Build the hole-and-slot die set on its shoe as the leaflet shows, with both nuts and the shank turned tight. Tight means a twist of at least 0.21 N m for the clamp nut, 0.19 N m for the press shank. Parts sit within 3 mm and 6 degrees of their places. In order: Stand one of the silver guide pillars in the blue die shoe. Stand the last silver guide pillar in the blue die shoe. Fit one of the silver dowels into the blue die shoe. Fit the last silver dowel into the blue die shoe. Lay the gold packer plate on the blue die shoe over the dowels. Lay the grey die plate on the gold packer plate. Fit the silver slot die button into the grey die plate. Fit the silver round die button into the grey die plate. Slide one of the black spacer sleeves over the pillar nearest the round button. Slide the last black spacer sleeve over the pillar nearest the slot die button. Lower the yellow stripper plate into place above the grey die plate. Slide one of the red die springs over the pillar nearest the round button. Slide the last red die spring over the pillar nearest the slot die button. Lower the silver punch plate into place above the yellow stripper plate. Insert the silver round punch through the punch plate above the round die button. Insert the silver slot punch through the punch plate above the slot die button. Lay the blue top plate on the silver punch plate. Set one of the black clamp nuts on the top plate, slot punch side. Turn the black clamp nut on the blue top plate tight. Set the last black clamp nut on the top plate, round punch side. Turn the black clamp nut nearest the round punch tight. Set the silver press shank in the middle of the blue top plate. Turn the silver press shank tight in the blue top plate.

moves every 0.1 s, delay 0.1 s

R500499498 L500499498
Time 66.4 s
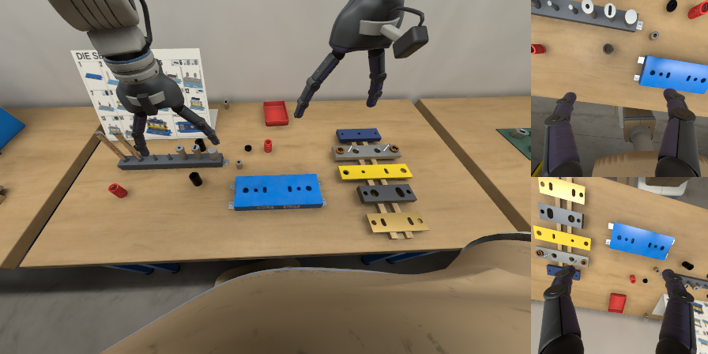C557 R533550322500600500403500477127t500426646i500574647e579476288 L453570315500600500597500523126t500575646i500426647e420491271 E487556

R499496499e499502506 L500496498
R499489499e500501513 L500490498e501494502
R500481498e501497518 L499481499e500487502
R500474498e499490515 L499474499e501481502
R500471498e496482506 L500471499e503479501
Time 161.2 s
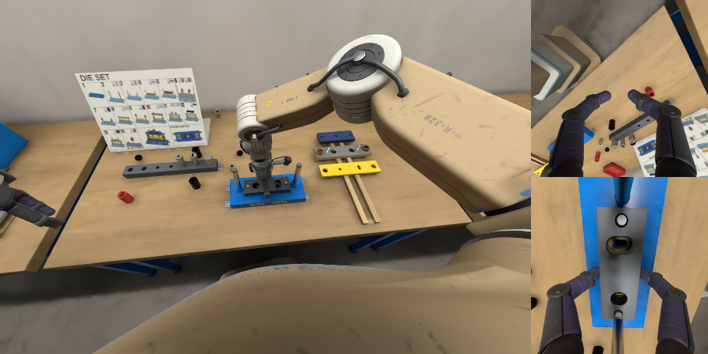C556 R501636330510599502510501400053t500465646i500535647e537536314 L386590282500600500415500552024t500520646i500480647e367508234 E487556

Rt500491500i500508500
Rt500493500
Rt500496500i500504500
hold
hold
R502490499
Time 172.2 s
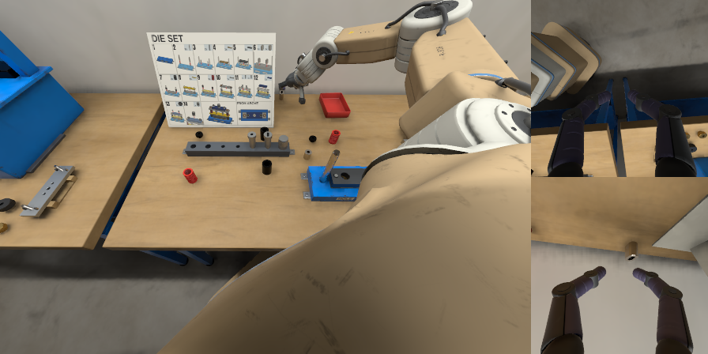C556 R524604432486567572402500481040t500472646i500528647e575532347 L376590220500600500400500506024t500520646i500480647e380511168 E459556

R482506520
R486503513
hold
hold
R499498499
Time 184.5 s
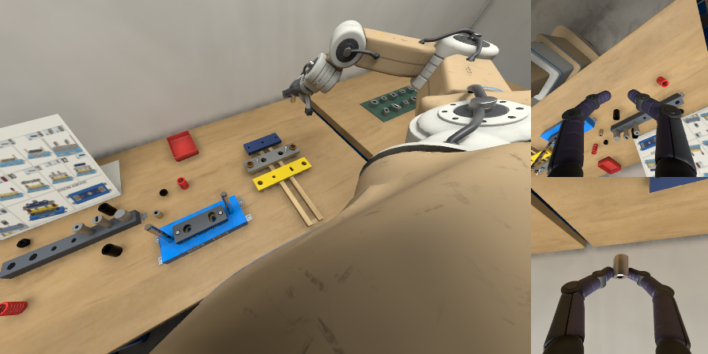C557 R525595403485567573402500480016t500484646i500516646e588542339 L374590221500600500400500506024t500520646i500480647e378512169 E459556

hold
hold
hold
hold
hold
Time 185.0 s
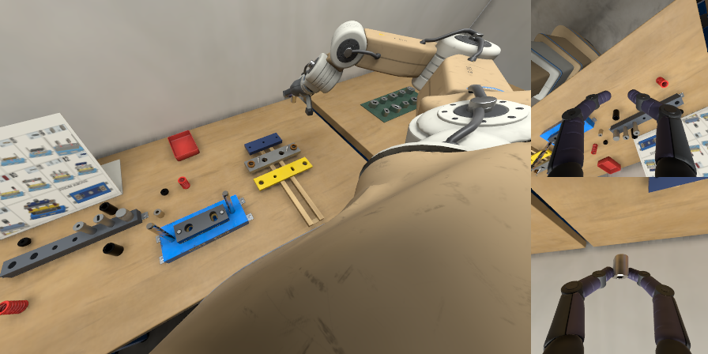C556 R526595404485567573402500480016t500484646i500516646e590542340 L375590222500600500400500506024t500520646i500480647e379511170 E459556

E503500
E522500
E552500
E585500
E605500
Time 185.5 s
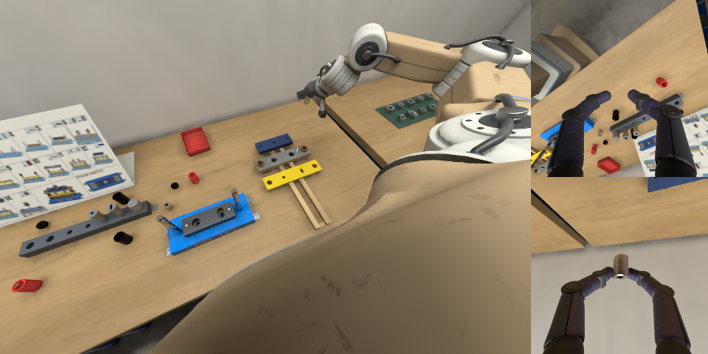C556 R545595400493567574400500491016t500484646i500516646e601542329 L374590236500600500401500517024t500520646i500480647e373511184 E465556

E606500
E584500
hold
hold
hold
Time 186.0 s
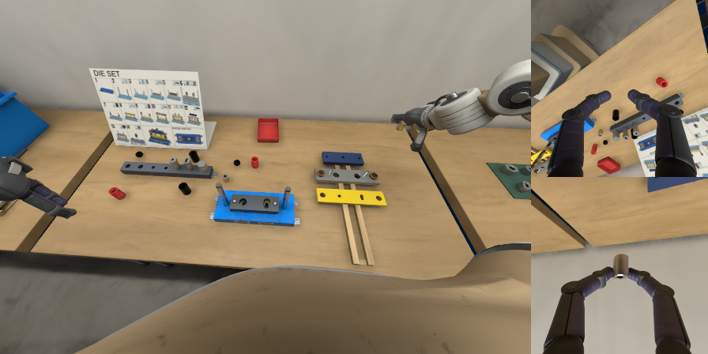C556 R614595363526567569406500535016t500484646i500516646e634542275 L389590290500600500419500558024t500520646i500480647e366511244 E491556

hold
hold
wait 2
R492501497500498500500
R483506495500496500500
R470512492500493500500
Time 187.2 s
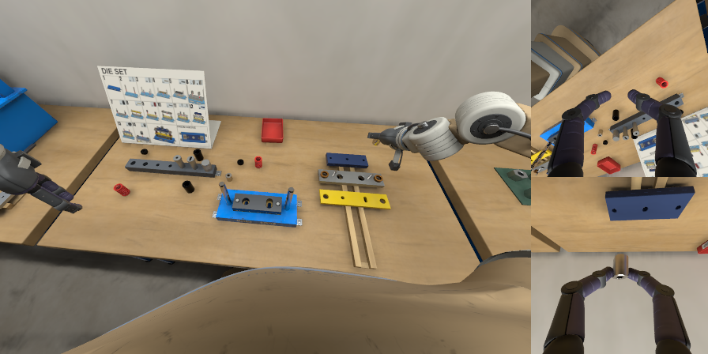C556 R592605357513567573401500517016t500484646i500516646e632547278 L390590291500600500419500559024t500520646i500480647e366511245 E491556

R450521489500488501500
R451520488500488501500
R452519488500488500500e487518511
R451520488501488500500e486518510
R451520489501488500500
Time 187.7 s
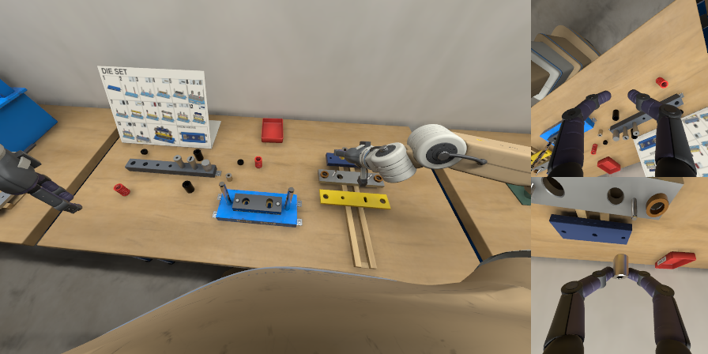C556 R566617351497567574400500496016t500484646i500516646e625557284 L390590291500600500419500559024t500520646i500480647e366511245 E491556

R452519489500488501500
R451519488500487501500
R452519489500487501500
R451520489501487500500
R453520490501488500500e471515515
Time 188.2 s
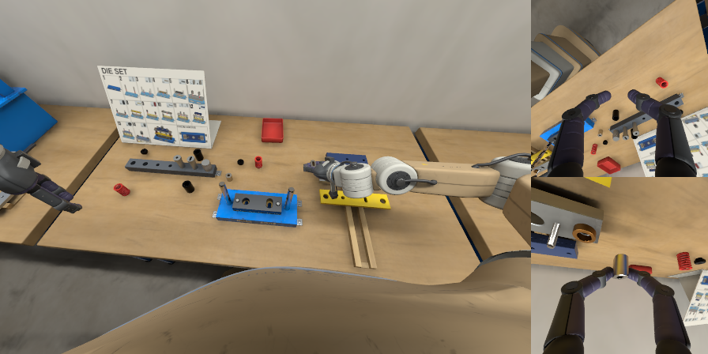C556 R540628346482567571403500475016t500484646i500516646e616568289 L390590291500600500419500559024t500520646i500480647e366511245 E491556

R460522491501490500500e472513513
R471522493500493501500e477511509
R484519496500496501500
R495515498
R500511499
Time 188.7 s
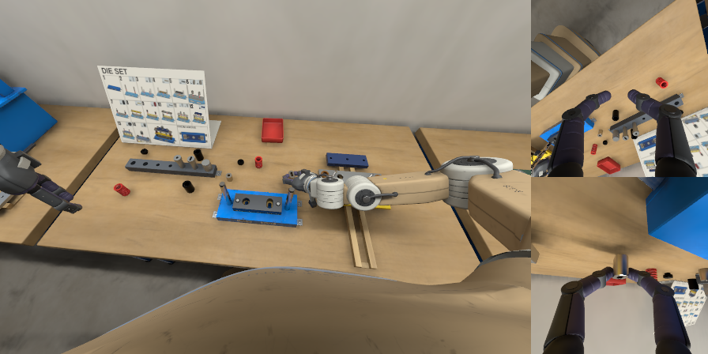C556 R524639343473567569407500463016t500484646i500516646e603574294 L390590291500600500419500559024t500520646i500480647e366511245 E491556

R501508499
hold
R501500498500499500500
hold
hold
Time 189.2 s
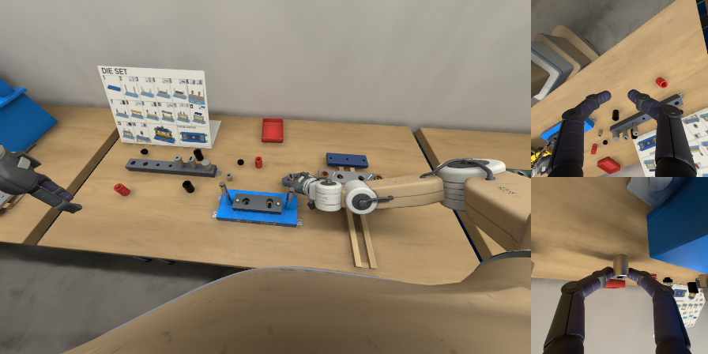C556 R524643343472567569407500462016t500484646i500516646e602576294 L390590291500600500419500559024t500520646i500480647e366511245 E491556

hold
hold
R501499499
R502500499
R503500499
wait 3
Rt500508497i500490496
Rt500501500i500499500
Rt500498500i500502500
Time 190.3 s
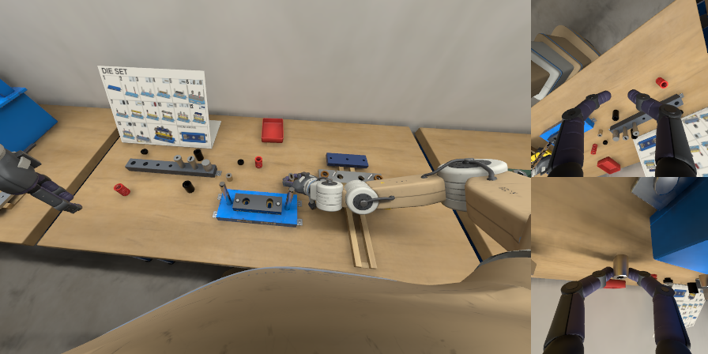C556 R525643343472567569407500462016t500484646i500516646e603576294 L390590291500600500419500559024t500520646i500480647e366511245 E491556

Rt500496500i500503500
Rt500490500i500509500
Rt500489500i500512500
Ri500509500
Ri500504500
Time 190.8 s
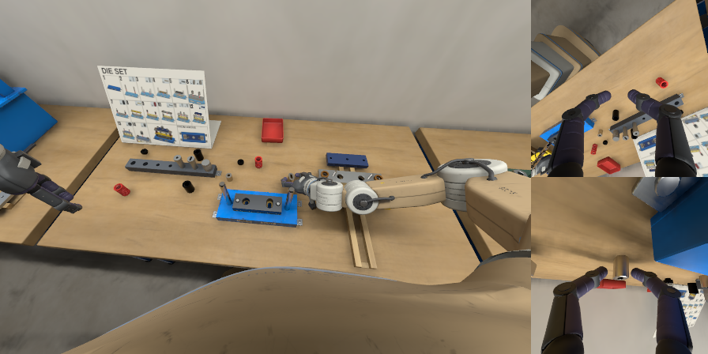C556 R525643343472567569407500462038t500473646i500527646e603576294 L390590291500600500419500559024t500520646i500480647e366511245 E491556

hold
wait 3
R500490499t500496500i500504500
R500482499500500499500
R500477499498496495500
R499475500496491490500
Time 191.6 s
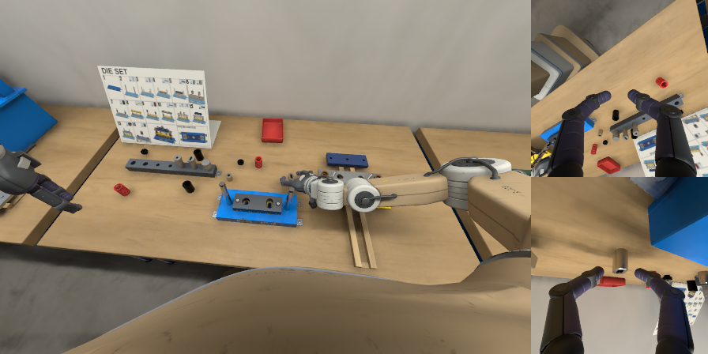C556 R525639343472567569407500462047t500468646i500531646e604575294 L390590291500600500419500559024t500520646i500480647e366511245 E491556

R500478500495487486500
R502485501494484482500e478491519
R502491502492482479500
R502495502490479478500
R501496501488476478500e469471527
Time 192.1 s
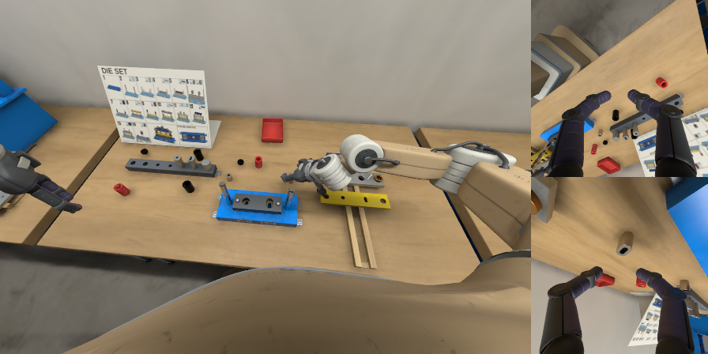C556 R524631343476579556422518441049t500467646i500533646e598570300 L390590291500600500419500559024t500520646i500480647e366511245 E491556

R501496501487475480500e472461527
R500495501487474481500e471456525
R500496501487474483500e470458520
R500495501487473484500e469458516
R501496502486472486500e466465512
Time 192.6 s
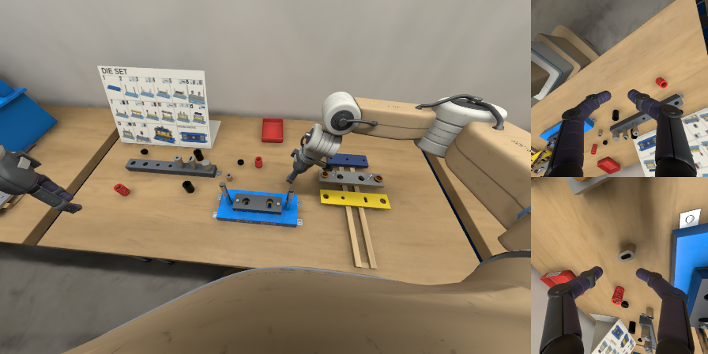C556 R524630343486594530464523410050t500467646i500533646e585553312 L390590291500600500419500559024t500520646i500480647e366511245 E491556

R501498501485472489500e464473508
R500502501486475491500e461480505
R500504501489479493500
R501508500493486496500e474497500
R501508499497494498500
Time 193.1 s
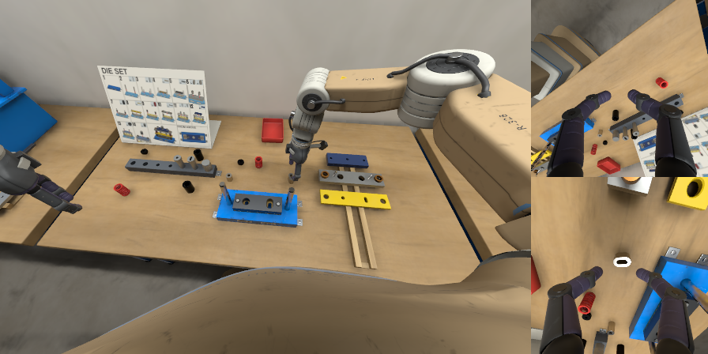C557 R525631343499600501514502401050t500467646i500533646e566539315 L390590291500600500419500559024t500520646i500480647e367511244 E491556

R501506499
R501502498500499500500
hold
hold
hold
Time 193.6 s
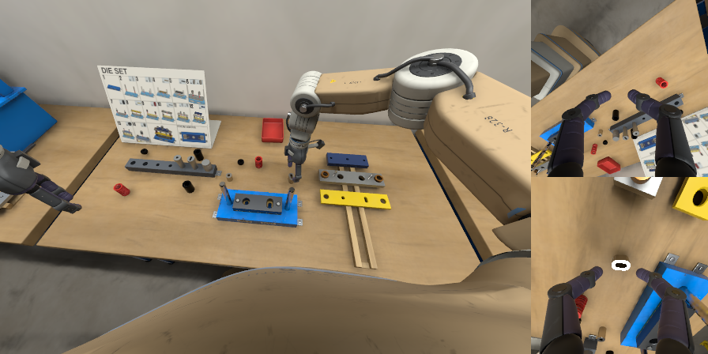C557 R525634343500600500518500402050t500467646i500533646e564540315 L390590291500600500419500559024t500520646i500480647e367511245 E491556

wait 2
R501503498500501500500
R501508497
R501513497500501500500
R501515498
R501513498
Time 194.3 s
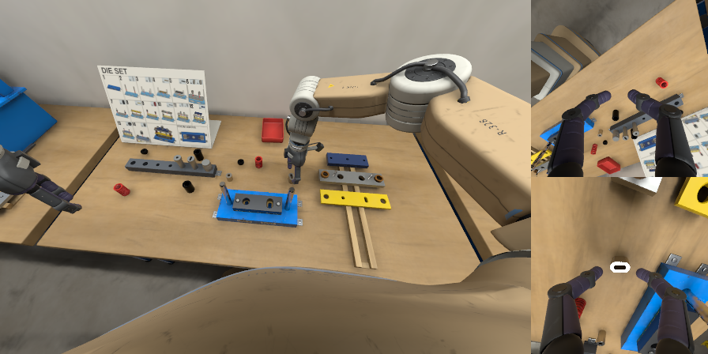C557 R524637343500600500516500401050t500467646i500533646e564542315 L390590291500600500419500559024t500520646i500480647e367511245 E491556

R501508499
R501504499
hold
hold
hold
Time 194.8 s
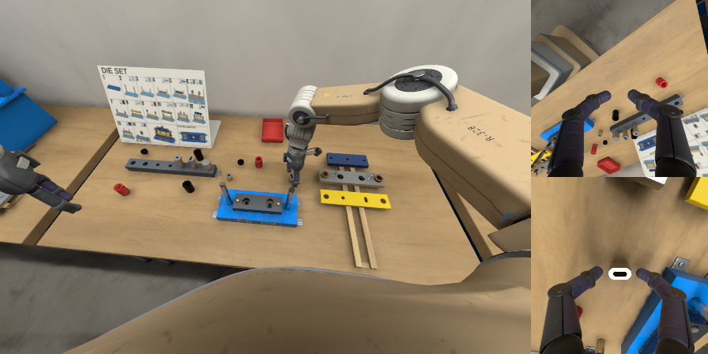C557 R524641343500600500516500401050t500467646i500533646e562545315 L390590291500600500419500559024t500520646i500480647e367511245 E491556

Rt500504500i500496500
hold
Rt500504500i500496500
Rt500504500i500496500
Rt500504500i500496500
Rt500504500i500496500
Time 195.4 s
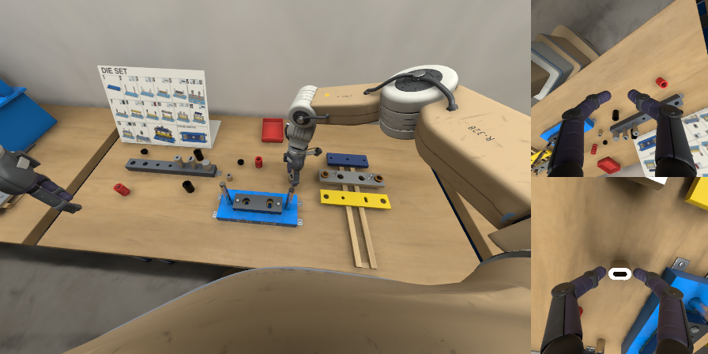C557 R524641343500600500516500401039t500473646i500528646e562545315 L390590291500600500419500559024t500520646i500480647e367511245 E491556

Rt500504500i500496500
Rt500504500i500496500
Rt500504500i500499500
Rt500503499i500496499
Rt500508497i500487496
Rt500512495i500480493
Rt500513496i500479493
Rt500513496
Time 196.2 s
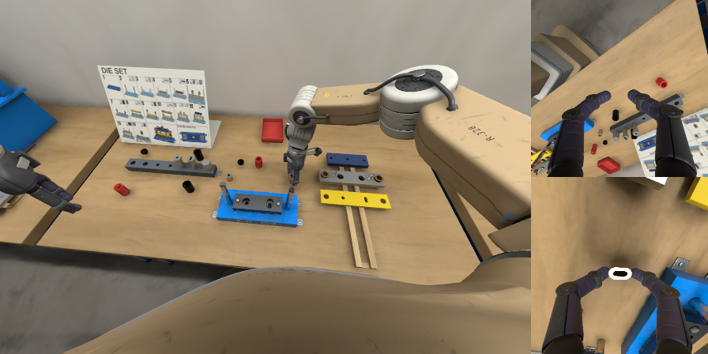C557 R524641343500600500516500401029t500478645i500523646e562545315 L390590291500600500419500559024t500520646i500480647e367511244 E491556

hold
hold
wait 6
R501494498
R501487498
R501476498500501500500
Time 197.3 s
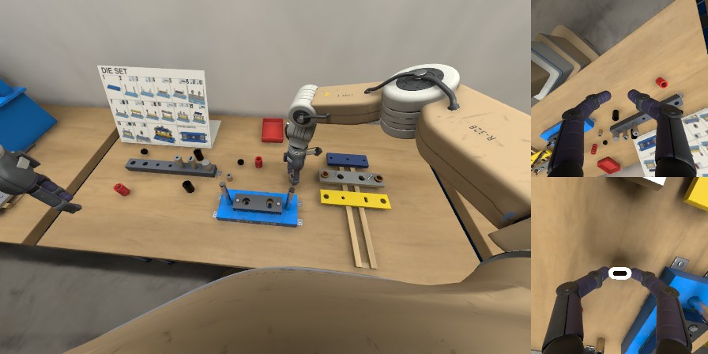C557 R524640343500600500516500401028t500478646i500522646e563545315 L390590291500600500419500559024t500520646i500480647e367511244 E491556

R499462496
R495453490500502500500e503465500
R491449484500503500500e499456499
R487454477500505500500e496461497
R483459471499507500500e491467495
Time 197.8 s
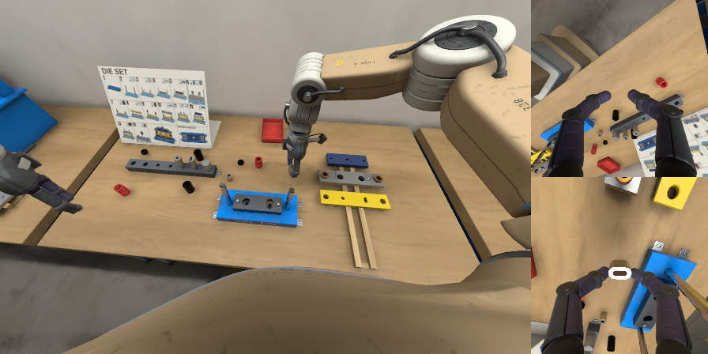C557 R521620338500600501513501401028t500478646i500522646e565531315 L390591291500600500419500559024t500520646i500480647e366511245 E491556

R479464466499508500500e485468493
R476469461499508500500e482471492
R474479458499509500500e479482493
R473492458499509500500e475489493
R477508464499508500500e474502496
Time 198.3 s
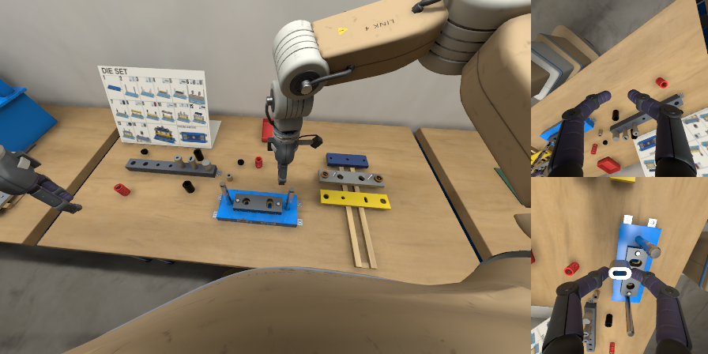C556 R509606320500600501498501400028t500478646i500522646e560515312 L390590291500600500419500559024t500520646i500480647e367511245 E491556

R484524474499506500500e479515500
R492535484
R498538493
R500531497
R501521498
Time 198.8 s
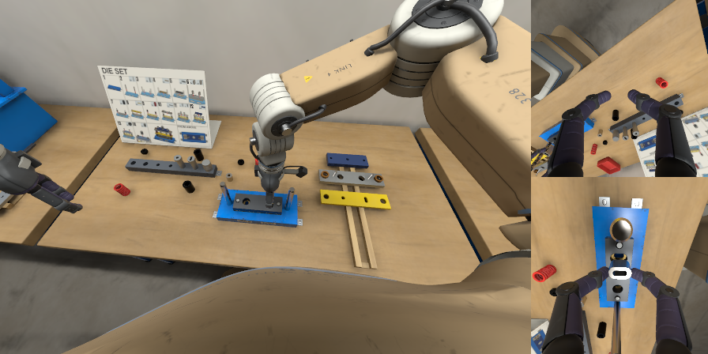C556 R503620311501600500491500400028t500478646i500522646e550523312 L390590291500600500419500559024t500520646i500480647e367511245 E491556

R501511498
R501503499
R501499499500501500500
hold
hold
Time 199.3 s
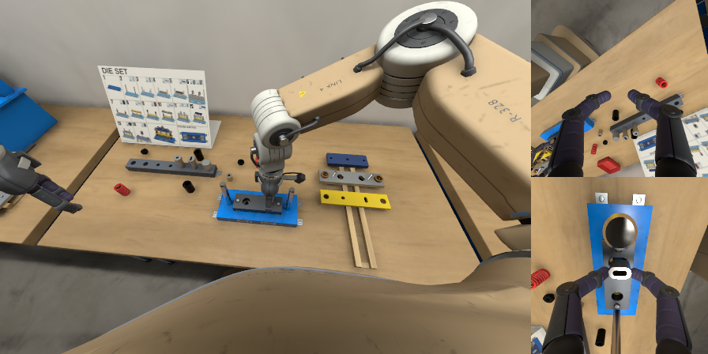C556 R503625311500600500490500400028t500478646i500522646e549528312 L390590291500600500419500559024t500520646i500480647e367511245 E491556

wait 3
R501501501501499501500
R501504502
R502506501501499501500
R501505500
R501504499
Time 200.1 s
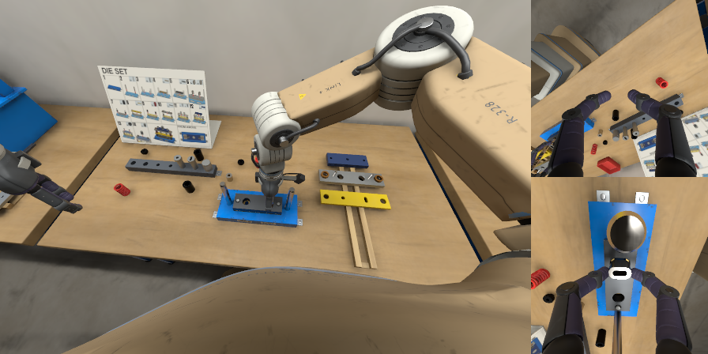C556 R503627312500600501491500400028t500478646i500522646e550529313 L390590291500600500419500559024t500520646i500480647e367511245 E491556

R501503499
hold
R501500499
hold
hold
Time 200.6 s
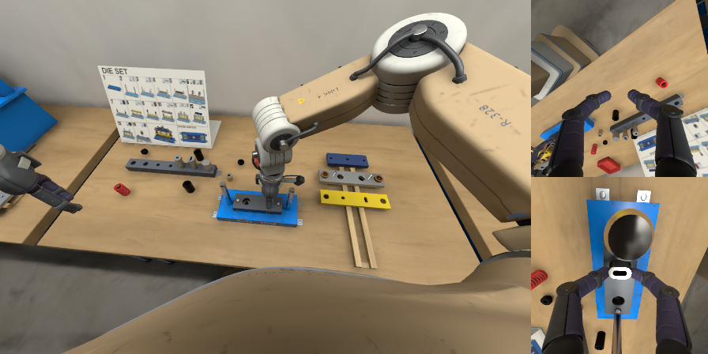C556 R503629312499600501492501400028t500478646i500522646e549530313 L390590291500600500419500559024t500520646i500480647e367511245 E491556

R501501499
R501503499
R501504499
R502503499
R502502499
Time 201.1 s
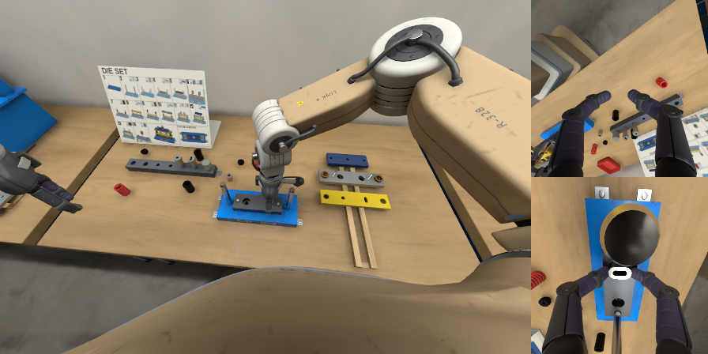C556 R503630312499600501492501400028t500478646i500522646e549531313 L390590291500600500419500559024t500520646i500480647e367511245 E491556

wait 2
Rt500507498i500490497
Rt500501500i500499500
Rt500498500i500502500
Rt500496500i500504500
Rt500492500i500507500
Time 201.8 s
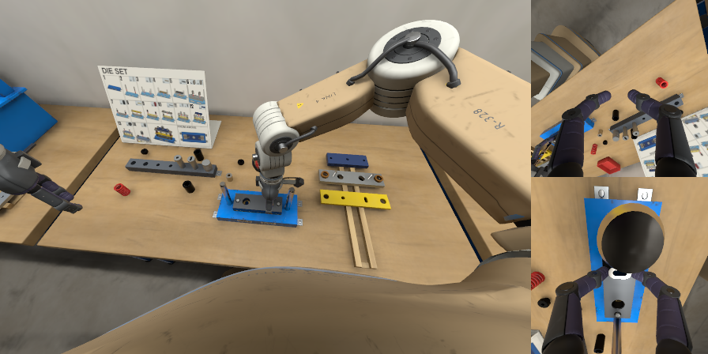C556 R503631312499600501492501400032t500476646i500524646e549532313 L390591291500600500419500559024t500520646i500480647e367511245 E491556

Rt500491500i500509501
Rt500494500i500509501
Rt500498500i500508501
Ri500507501
Rt500501500i500500501
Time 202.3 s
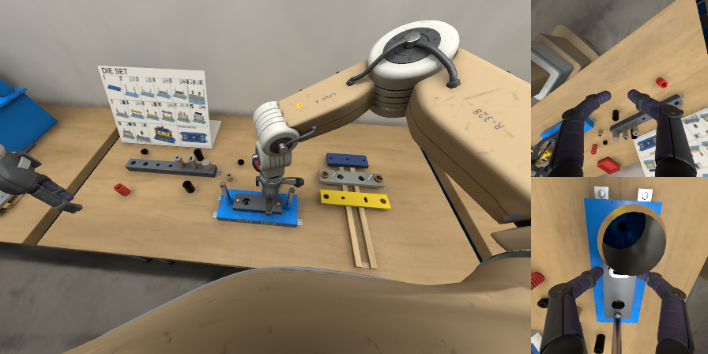C556 R503631312499600501492501400050t500468646i500534646e549532313 L390590291500600500419500559024t500520646i500480647e367511245 E491556

Ri500497500
hold
hold
R501490500t500501500i500498500
R500479500t500506499i500491498
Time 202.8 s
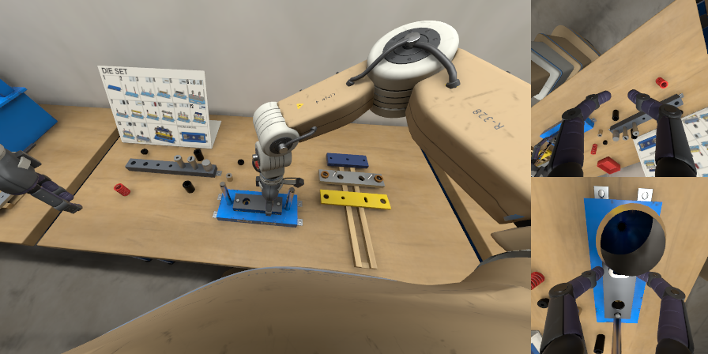C556 R503631312499600501492501400047t500469646i500532647e549532313 L390590291500600500419500559024t500520646i500480647e367511245 E491556

R495466504501501503500t500502500i500497500
R488459510501502506500t500507499i500489498
R477464521502505510500t500502500i500497500
R466478529503507514500t500499501i500502501e503495500
R461491533503509517500t500497501e500506501
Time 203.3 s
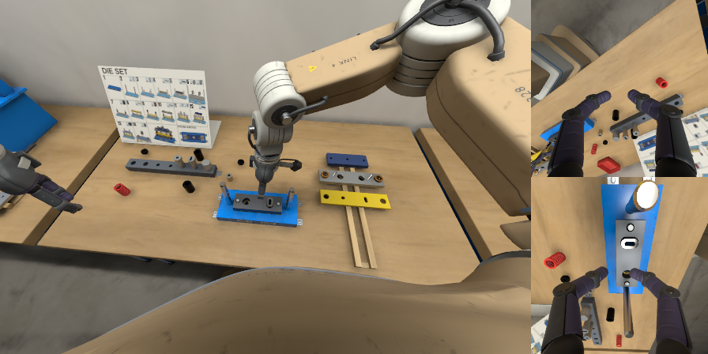C556 R495615318489599503487502401032t500475645i500523645e552523313 L390590291500600500419500559024t500520646i500480647e367511245 E491556

R459497535504509519500
R459502535504509519500
R459506535504509519500
R464517531504508517500
R471528525504507514500
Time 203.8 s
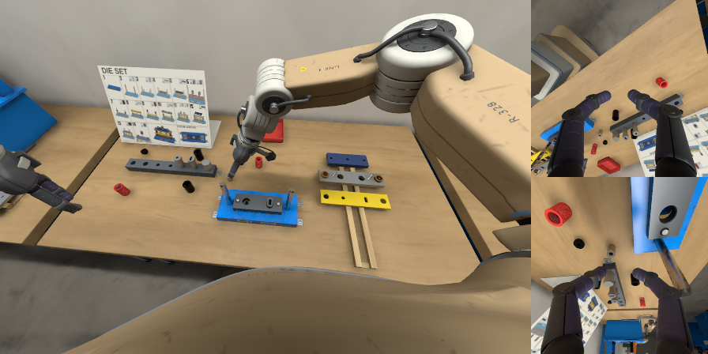C556 R473616336460591512471500404039t500472646i500527647e551530313 L390590291500600500419500559024t500520646i500480647e367511245 E491556

R482535517503505510500
R489538509502503506500
R496530503502502503500
R499520500
R501509499501500501500
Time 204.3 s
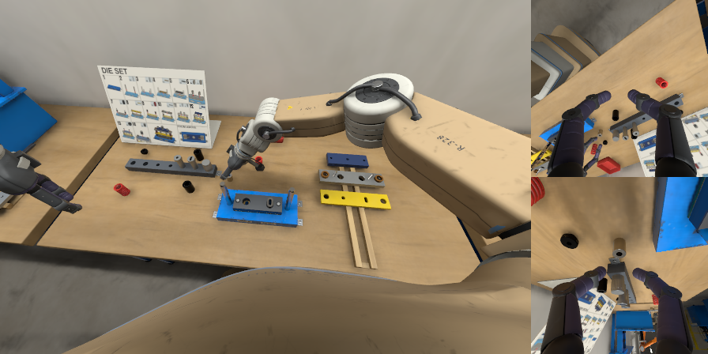C557 R465632343451585518465499406039t500472646i500527647e546546311 L390590291500600500419500559024t500520646i500480647e367511245 E491556

hold
R502500498
hold
hold
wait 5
R501503499
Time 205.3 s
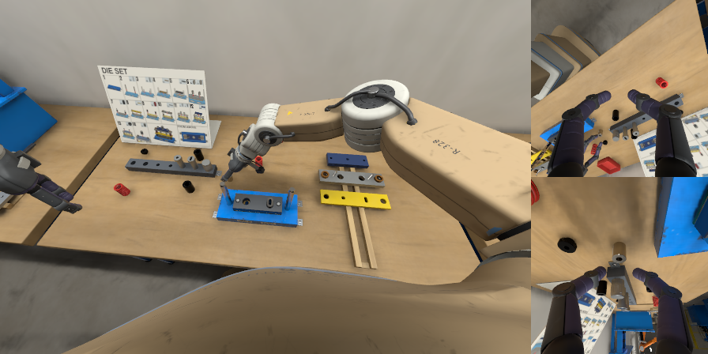C556 R465634343451585518465499406039t500472646i500527647e546549310 L390590291500600500419500559024t500520646i500480647e367511245 E491556

R501508500
R501512500
R502514499501500500500
R502512499
R502508499
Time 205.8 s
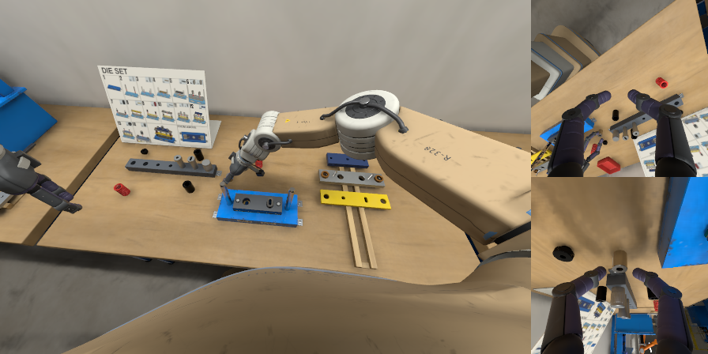C556 R465640344451585518465500406039t500472646i500527647e544552309 L390590291500600500419500559024t500520646i500480647e367511245 E491556

R501504499
hold
hold
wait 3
R502497498
hold
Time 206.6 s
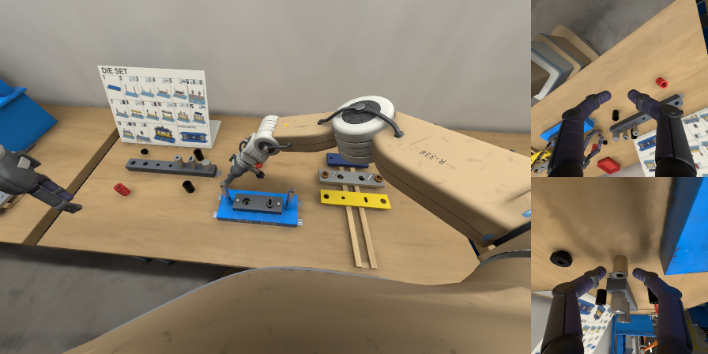C556 R465642344451585519465500406039t500472646i500527647e544554308 L390590291500600500419500559024t500520646i500480647e367511245 E491556

R502498499
hold
hold
Rt500505500i500495500
hold
Rt500505500i500495500
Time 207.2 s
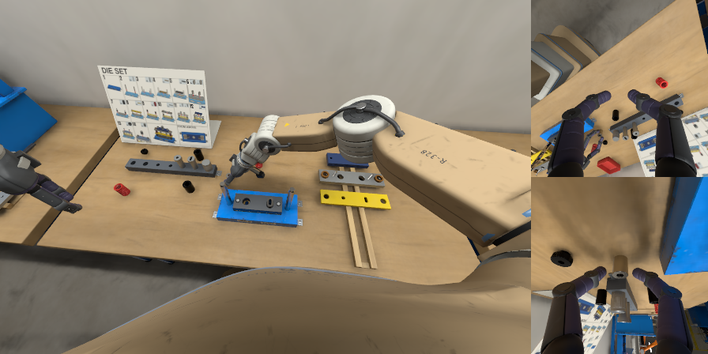C556 R465641344451585519465500406037t500473646i500527647e544554308 L390590291500600500419500559024t500520646i500480647e367511245 E491556

Rt500505500i500495500
Rt500505500i500495500
Rt500505500i500495500
Rt500505500i500494500
Rt500503499i500495498
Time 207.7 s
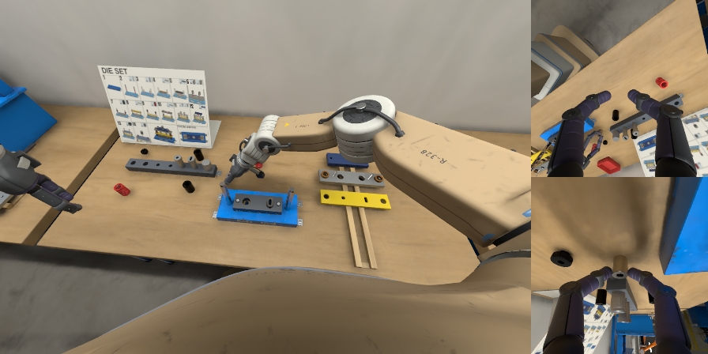C556 R465641344451585519465500406022t500482646i500519647e544554308 L390590291500600500419500559024t500520646i500480647e367511245 E491556

Rt500508497i500487495
Rt500513494i500480491
Rt500514494i500479491
Rt500514494i500478491
hold
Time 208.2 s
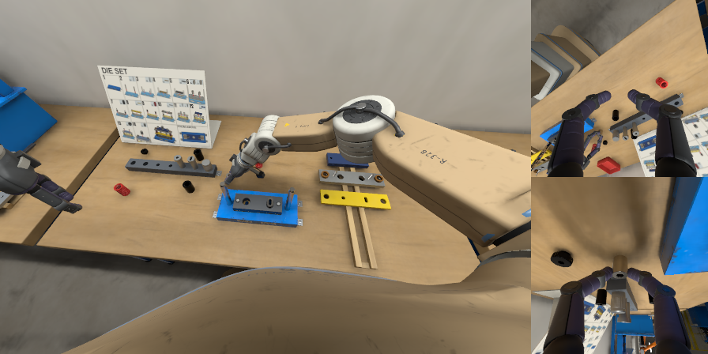C557 R465641344451585519465500406019t500483646i500518646e544554308 L390590291500600500419500559024t500520646i500480647e367511245 E491556

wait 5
R502497499
R502490499
R501481499
R501466498e505477507
R502453496e508468509
R506446492500501500500e514463509
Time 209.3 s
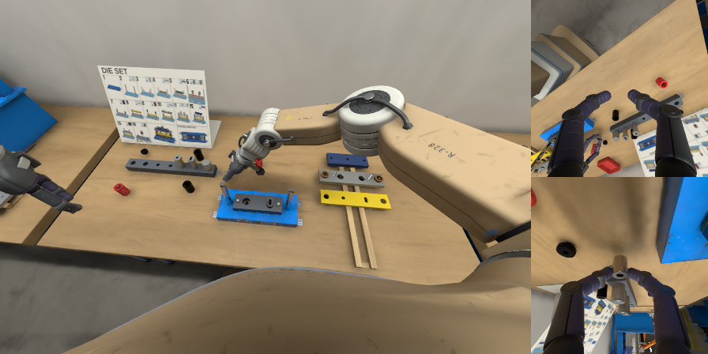C557 R465634343451585519465500406019t500483646i500518646e546549310 L390590291500600500419500559024t500520646i500480647e367511245 E491556

R509445487500503500500e518464507
R514451478500505500500e520467506
R518455469499507500500e520469504 Le501500502
R523465461499509500500e518475502
R526475457499510500500e514479500
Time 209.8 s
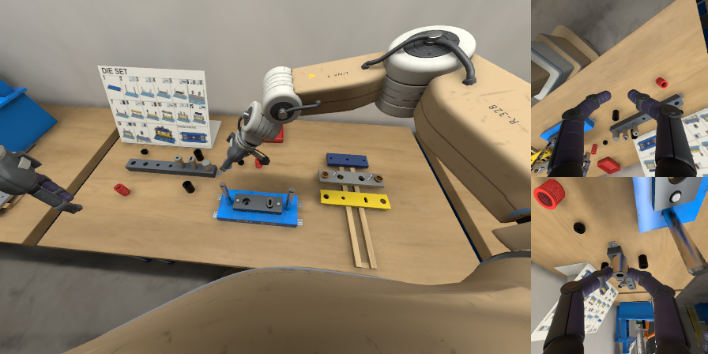C557 R470609335452585523459501409018t500483646i500518646e556531314 L390591291500600500419500559024t500520646i500480647e367511245 E491556

R527490455499510500500
R525505458499509500500
R519521468499507500500
R513534478500505499500
R507540488500503499500
